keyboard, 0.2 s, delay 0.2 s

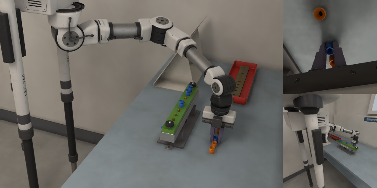R 298 780 1111, 1 100 0, 93 -1 -36, 17. Base. Camera 797, 1 47 88, 100 -3 0

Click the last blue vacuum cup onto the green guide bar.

> a1 r33 x17
